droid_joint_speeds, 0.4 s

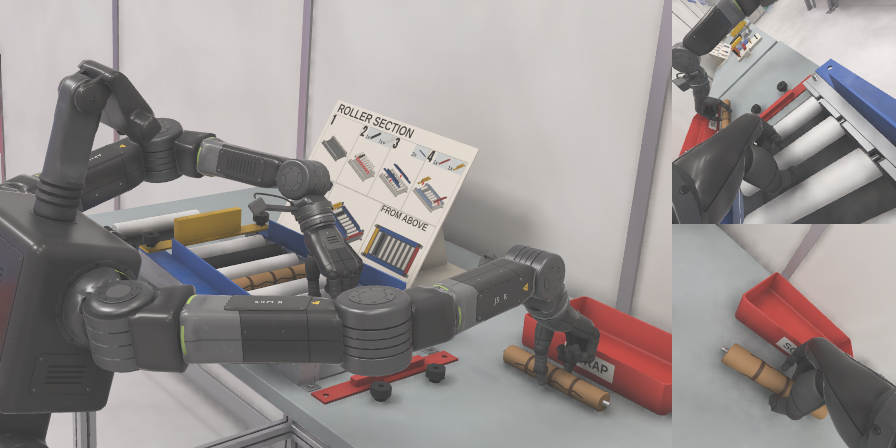R joints 116 50 -100 57 93 -55 6, 715 -438 842, 0 0 -100, 100 2 0, 26, tips 15 18 124, 15 75 126, 7 43 74, -10 40 66, -21 39 59. L joints 118 11 -94 82 118 -56 -25, 504 -121 869, 0 0 -100, 3 100 0, 16, tips 16 -24 124, 15 -65 125, 6 -45 63, -10 -43 56, -22 -42 51. Torso joints 124. Base. Camera -509 -1389 1598, 59 73 -33, 79 -61 6

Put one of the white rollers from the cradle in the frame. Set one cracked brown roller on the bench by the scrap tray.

[0.00, 0.00, 0.00, 0.00, 0.00, 0.00, 0.00, 0.73, 0.000, 0.000, 0.000, 0.000, 0.000, 0.000, 0.000, 0.000, 0.000, 0.000, 0.000, 0.000, 0.000, 0.000, 0.000, 0.00, 0.00, 0.00, 0.00, 0.00, 0.00, 0.00, 0.98, 0.001, 0.032, 0.007, -0.006, -0.031, 0.009, 0.000, 0.000, 0.000, 0.000, 0.000, 0.000, 0.000, 0.000, 0.000, 0.000, 0.000, 0.000, 0.000]
